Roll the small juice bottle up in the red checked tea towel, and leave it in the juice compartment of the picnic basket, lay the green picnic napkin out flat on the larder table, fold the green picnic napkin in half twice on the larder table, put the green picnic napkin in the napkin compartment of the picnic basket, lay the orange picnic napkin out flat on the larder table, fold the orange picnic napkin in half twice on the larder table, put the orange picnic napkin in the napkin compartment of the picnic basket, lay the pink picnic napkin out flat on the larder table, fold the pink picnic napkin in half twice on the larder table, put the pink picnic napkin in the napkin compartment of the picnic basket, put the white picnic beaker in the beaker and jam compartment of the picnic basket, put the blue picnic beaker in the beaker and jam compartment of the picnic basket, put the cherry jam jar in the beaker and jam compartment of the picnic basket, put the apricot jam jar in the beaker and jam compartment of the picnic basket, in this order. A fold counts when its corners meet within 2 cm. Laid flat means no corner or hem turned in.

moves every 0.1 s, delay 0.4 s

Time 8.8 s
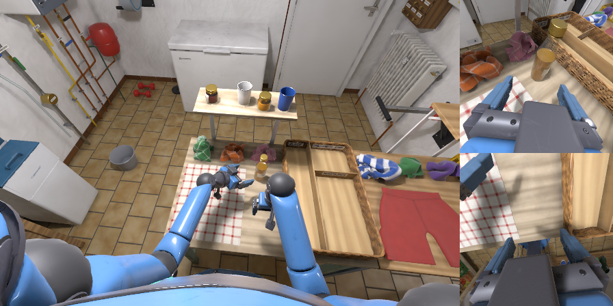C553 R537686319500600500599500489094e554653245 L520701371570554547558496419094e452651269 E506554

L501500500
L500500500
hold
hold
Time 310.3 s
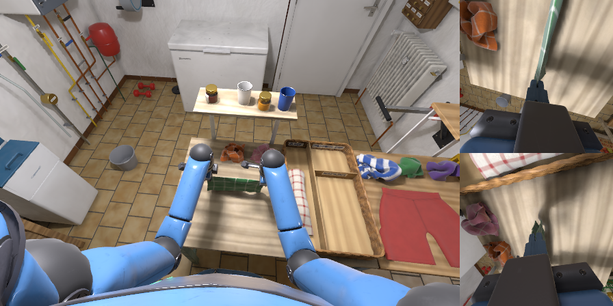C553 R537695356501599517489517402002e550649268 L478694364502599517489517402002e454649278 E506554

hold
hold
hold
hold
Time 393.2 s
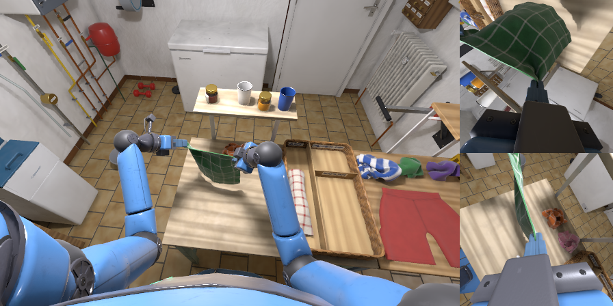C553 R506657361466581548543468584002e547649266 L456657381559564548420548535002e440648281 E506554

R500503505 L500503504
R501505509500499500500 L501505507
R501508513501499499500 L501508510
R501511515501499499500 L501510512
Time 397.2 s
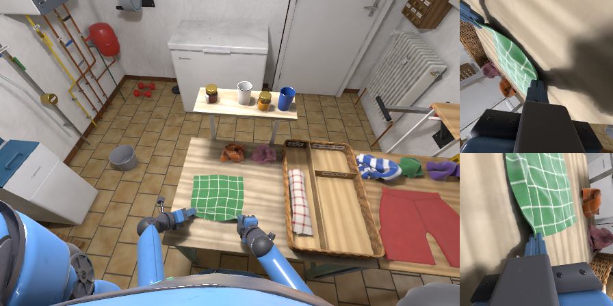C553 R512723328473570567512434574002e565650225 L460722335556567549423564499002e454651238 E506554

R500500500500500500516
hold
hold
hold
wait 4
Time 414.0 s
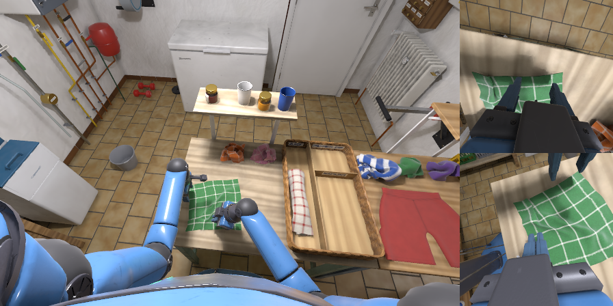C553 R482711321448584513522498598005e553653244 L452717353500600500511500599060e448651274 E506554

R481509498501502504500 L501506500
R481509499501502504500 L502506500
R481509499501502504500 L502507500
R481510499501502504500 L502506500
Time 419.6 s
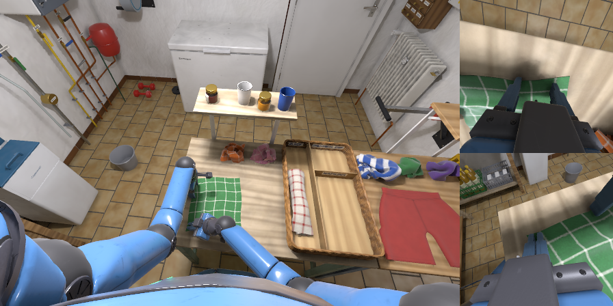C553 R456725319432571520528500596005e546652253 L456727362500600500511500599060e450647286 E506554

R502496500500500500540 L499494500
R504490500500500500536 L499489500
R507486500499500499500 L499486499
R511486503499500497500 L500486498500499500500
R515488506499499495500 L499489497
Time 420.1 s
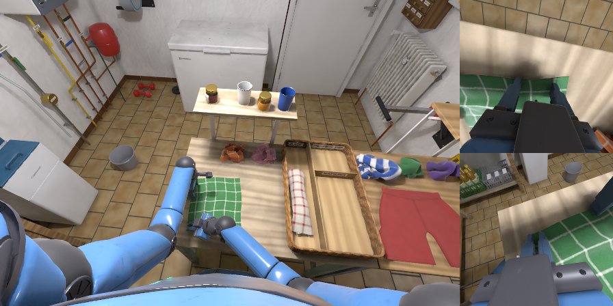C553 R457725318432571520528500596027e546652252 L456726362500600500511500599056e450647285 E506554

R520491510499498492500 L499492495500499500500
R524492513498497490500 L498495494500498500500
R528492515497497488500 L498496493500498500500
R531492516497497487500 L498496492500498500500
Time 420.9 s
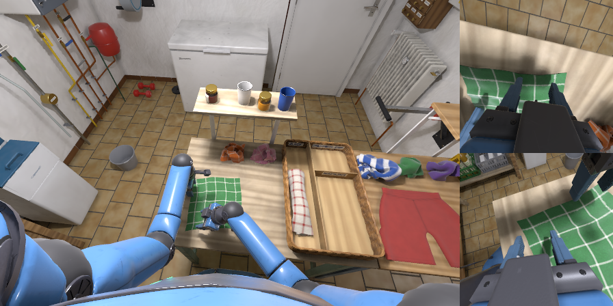C553 R470716324444582514524500597056e549652251 L455719359500600500508500600056e449649280 E506554

R528495516497496487500 L499497492500498500500
R528497517498496487500 L500498492499498500500
R525501516499496489500 L500499493499498500500
R522504515499497490500 L501500495500498500500
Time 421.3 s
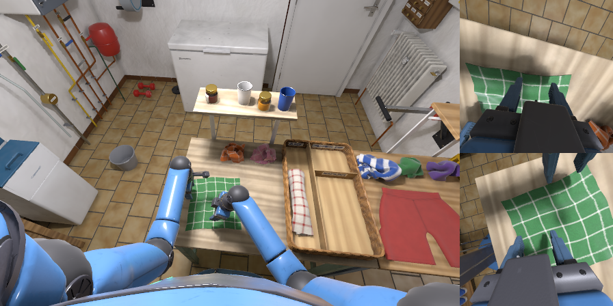C553 R485713331461592508519499598056e547651257 L454717356500600500505500600056e449650276 E506554

R520506515499497490500 L502501495500498500500
R520507516499496490500 L502501495500498500500
R520508516499496490500 L502501494
R519507516500497491500 L502501495500499500500
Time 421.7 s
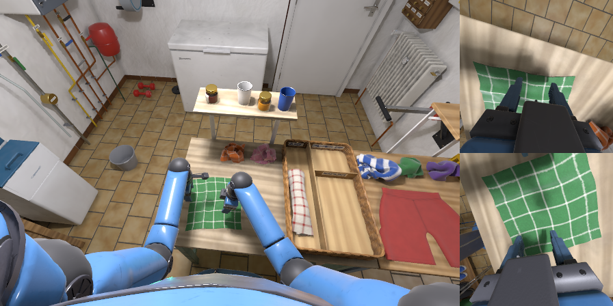C553 R497711338478597503513500599056e545650264 L454716352500600500502500600056e449651273 E506554

R515506513500497493500 L501501496500498500500
R510504509500498495500 L501501497
R505502504
R502500501500500499500 L500500499
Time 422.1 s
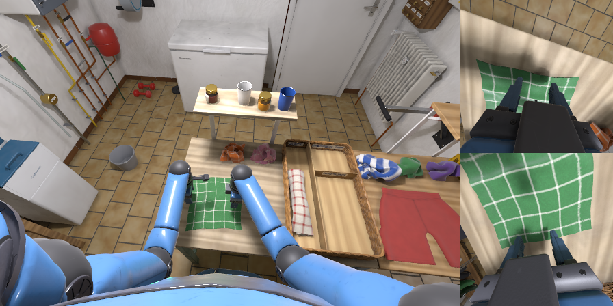C553 R506715345492600500508500600056e542647271 L454716350500600500499500600056e449651271 E506554

R501500500
hold
hold
hold
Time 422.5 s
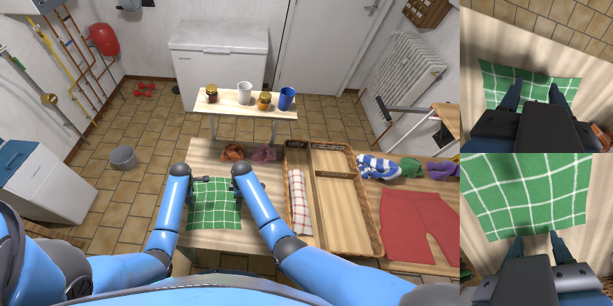C553 R511717349500600500505500600056e541645276 L455717349500600500497500600056e449651270 E506554

R500501499 L500501499
R500504499 L500503499
R500507499 L500506498
R500511499 L500510497
R501514499 L500513496500501500500
R500514499 L500512497
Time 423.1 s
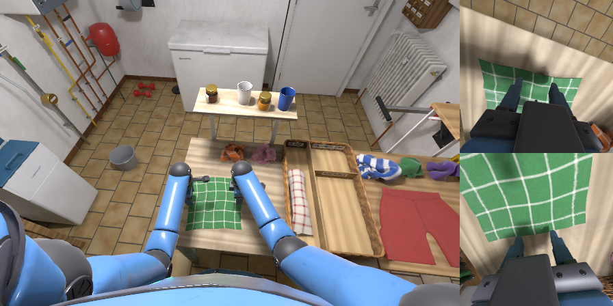C553 R511717349500600500505500600056e541645276 L455717348500600500497500600056e449651269 E506554

R500513499 L500511497
R500510499 L500510498
R501507499 L500508498
R501504500 L501504499
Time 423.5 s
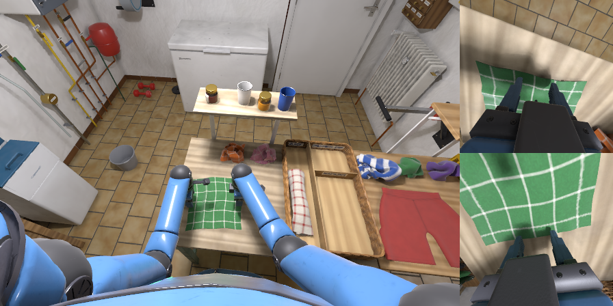C553 R512722349500600500505500600056e541645276 L455721347500600500498500600056e448651269 E506554

R501502500 L501501499500501500500
hold
L500500500
hold
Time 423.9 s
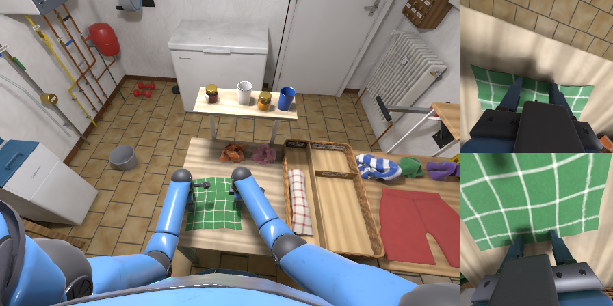C553 R512727348500600500505500600056e540645277 L455726346500600500498500600056e448652269 E506554

hold
L500500500
R500503500 L500502500
R500505500 L500505500
R500505500 L500505500
R500505499 L500504500
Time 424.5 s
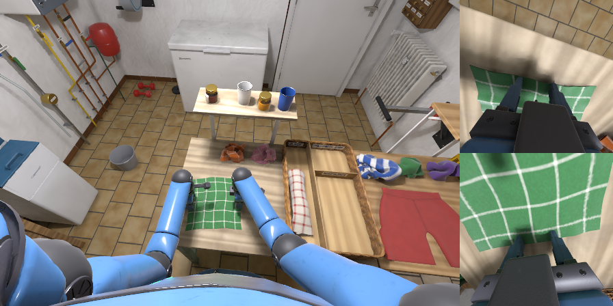C553 R512727348500600500505500600056e541645277 L455726346500600500499500600056e448652269 E506554

hold
R500504499
hold
hold
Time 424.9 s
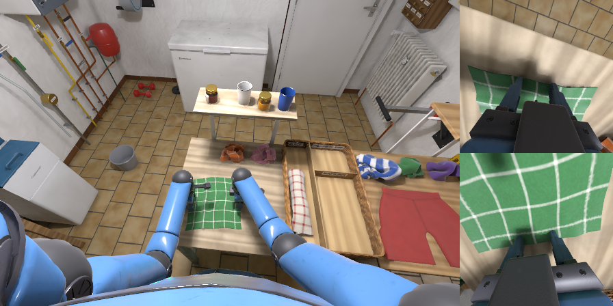C553 R512728349500600500505500600056e540644279 L455728347500600500499500600056e448651270 E506554

hold
R500503499
hold
hold
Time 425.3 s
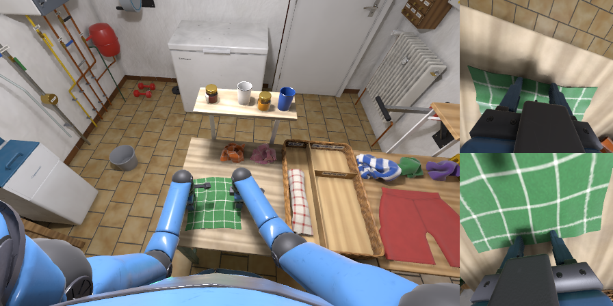C553 R512728349500600500505500600056e540644279 L455727347500600500499500600056e448651270 E506554

R500503499500500500493 L500504499500500500493
R500504499 L500503499
hold
L500504500500500500504
R500503500500500500493 L500504500500500500493
hold
R501504500500500500493
L500503500500500500504
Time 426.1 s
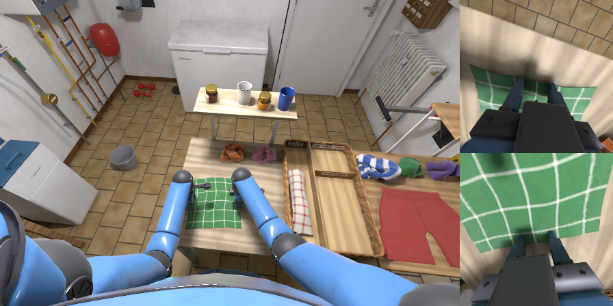C553 R512728349500600500505500600049e540644279 L455727347500600500499500600049e449651269 E506554

R501504500500500499493 L500503499500500500504
R501503500 L500504499500500500504
R500503500500500500493
L499504499500500500504
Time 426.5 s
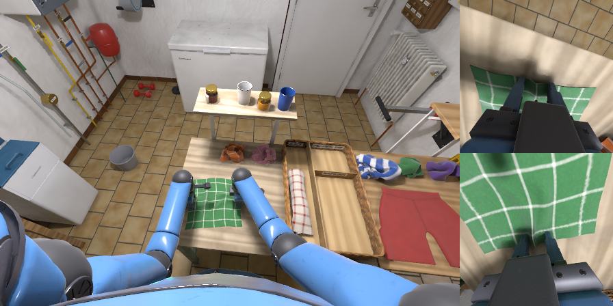C553 R512728349500600500505500600035e540644278 L455727347500600500499500600043e449651270 E506554

R500504500500500500493
L500504500500500500493
R500504499500500500494
hold
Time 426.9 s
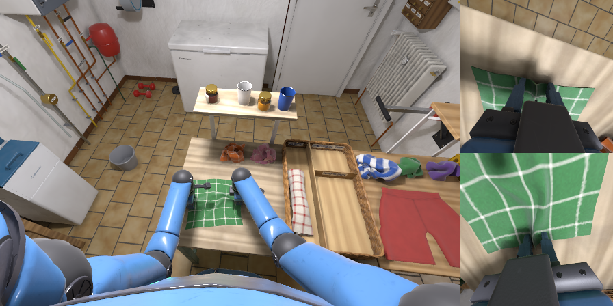C553 R512728349500600500505500600022e540644279 L455727347500600500499500600038e448651270 E506554

R501503500499500500497 L500503499500500500504
L500504499500500500504
R500504500500500500497 L499504500500500500504
hold
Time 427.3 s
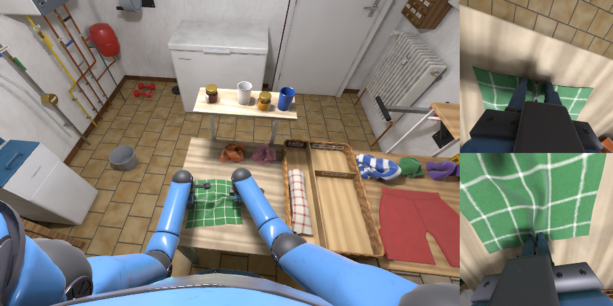C553 R512728349500600501505499600010e540644278 L455727347500600500499500600036e449651270 E506554

L500504499500500500504
R501503500 L500504500500500500493
hold
R500504500500500500504
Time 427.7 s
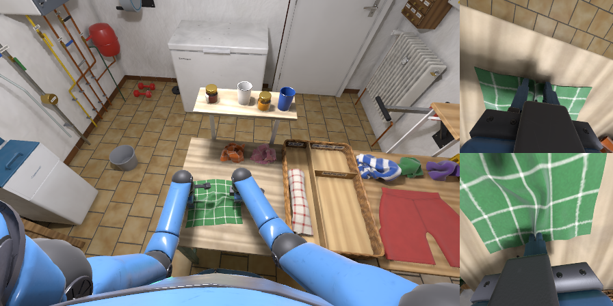C553 R512728349500600500505500600002e540644279 L455727347500600500499500600028e448652270 E506554

L500503499
hold
L500504500500500500493
hold
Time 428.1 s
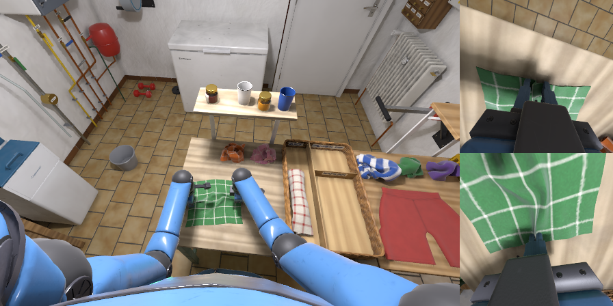C553 R512728349500600500505500600002e540644278 L455727347500600500499500600026e449651270 E506554

L499504500500500500496
hold
L500504499499500500497
hold
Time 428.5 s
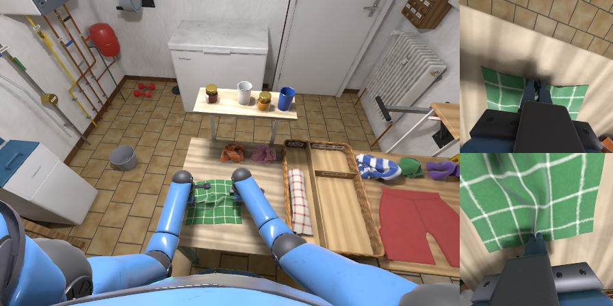C553 R512728349500600501505499600002e540644278 L455727347500600501499499600011e448652269 E506554

hold
R501503499
L500504499500500500497
L499504499500500500504
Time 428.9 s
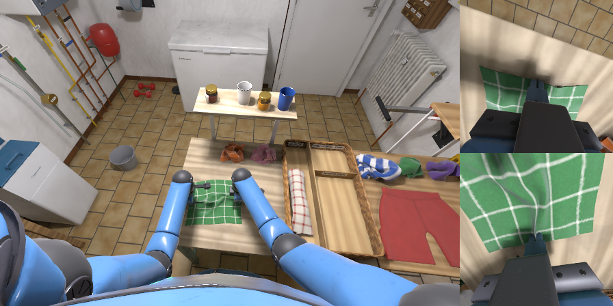C553 R512728349500600501505499600002e540644278 L455727347500600500499500600002e448651270 E506554

R500504500499500499500
hold
hold
hold
hold
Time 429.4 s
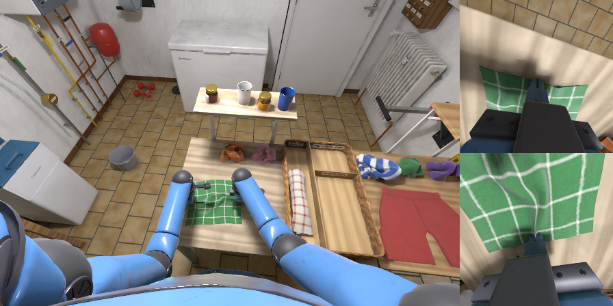C553 R512728349500600501505499600002e540644279 L455727347500600501499499600002e448652269 E506554

hold
L500503499
hold
R501501500 L499500500
R501497500 L499497500
R500492500 L499492500
R500488500 L499488500
R500486499 L499486500
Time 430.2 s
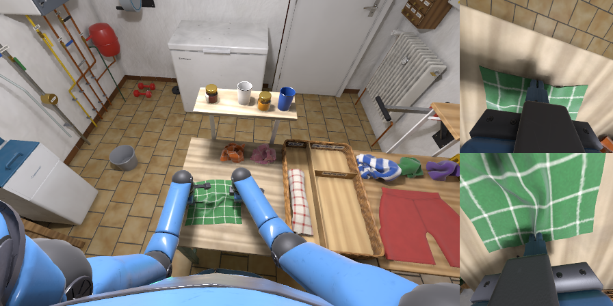C553 R512728349501600500505500600002e540644279 L455727347500600501499499600002e448652269 E506554

R500486500 L500485500
R500486501 L500485501
R499485502500500500500 L499486503
R497485504501500500500 L496486506
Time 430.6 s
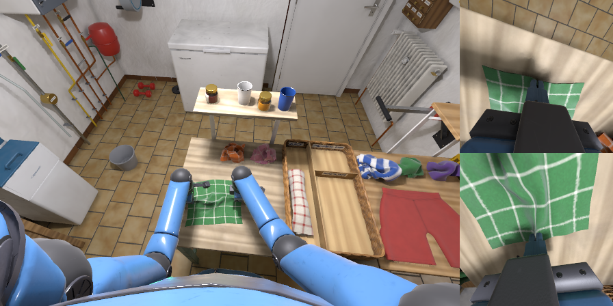C553 R512724349501600500505500600002e541645277 L455723346500600501499499600002e448652268 E506554

R495486506 L493486509501501500500
R493486508502501500500 L492486512502501500500
R491486510503501500500 L491487514503501500500
R490486511503501500500 L490486515503501500500
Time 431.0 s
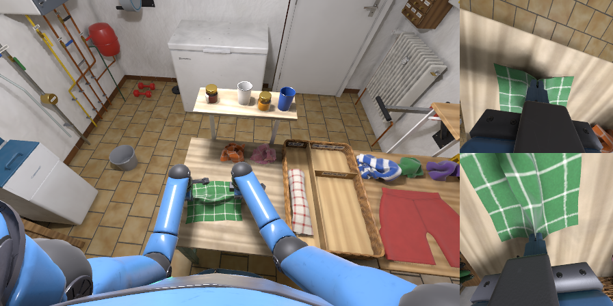C553 R512717349501600501505499600002e541645276 L454717347500600501499499600002e448652268 E506554

R489486512503501500500 L489486516503502500500
R490486512503501500500 L489486516503502500500
R491487511502500500500 L489487515503501500500
R490486511503500500500 L489486516503501500500
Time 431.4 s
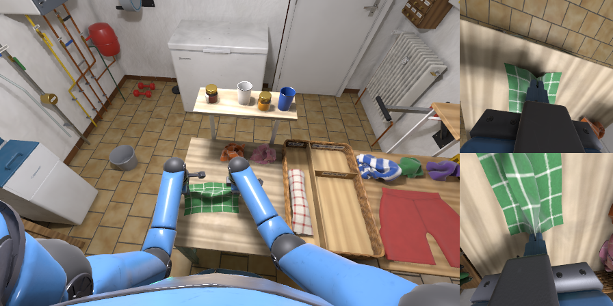C553 R508711353501600504506496600002e540644277 L450711353500600504501496600002e448651271 E506554

R489485512503501499500 L489485516503501500500
R489486512503501499500 L489486515503502500500
R490486512503501500500 L489486515503502500500
R490486512503501500500 L490486516503501500500
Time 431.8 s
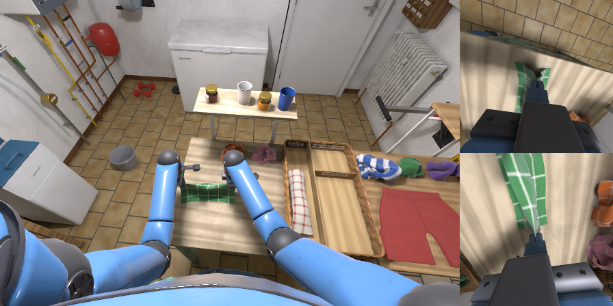C553 R503704359501600509507491599002e537642281 L445704361501600509503491600002e447650276 E506554

R489485513503501500500 L490486516503501500500
R489487512503501500500 L490488515503501500500
R488488512504501501500 L490490514503501500500
R488493510504500502500 L489494513504502500500
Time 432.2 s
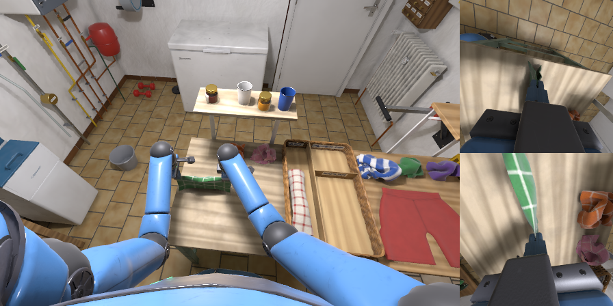C553 R499699364502599513508487599002e534640284 L441698367501599513505487599002e446649280 E506554

R488497509504500504500 L489497513504502500500
R489501508504500505500 L489500511504502500500
R491502508504500505500 L490502510504502500500
R493503506503500504500 L491502508503501500500
